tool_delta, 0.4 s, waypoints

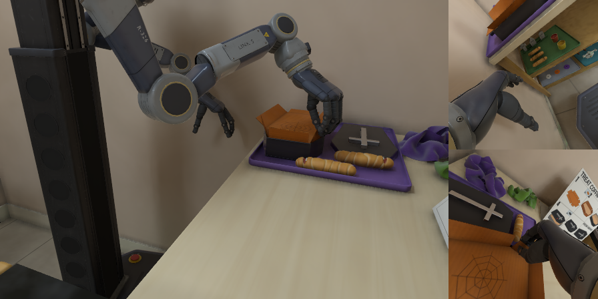R 229 226 692, 3 100 -2, 82 -4 -57, 0, tips 16 43 123, 21 55 125, 4 54 125, -12 55 120, -27 58 109. L -35 340 989, 0 100 0, -96 0 27, 96, tips 15 12 123, 21 -106 124, 4 -106 125, -13 -107 122, -28 -104 102. Base. Camera 1102, 1 38 93, 100 -2 0

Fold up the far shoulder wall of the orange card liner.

R500500499500500500507t500493501i500507500m500508500r500508500l500507500 L500500500501500499500 B500500500
